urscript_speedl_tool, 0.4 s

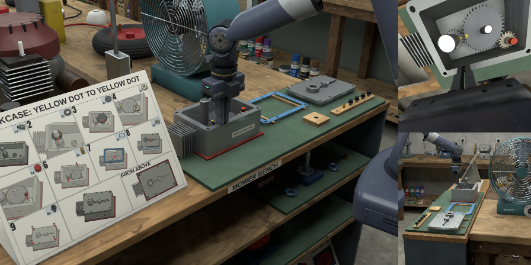R 61 542 1077, 0 100 0, 75 0 66, 7. Base. Camera 653, 0 48 88, 100 0 0

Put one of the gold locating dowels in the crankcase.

speedl(in_tool([-0.001, 0.000, 0.012, 0.00, 0.00, 0.00]), a=5)
rq_move(255)
set_base([0.000, 0.000, 0.000])
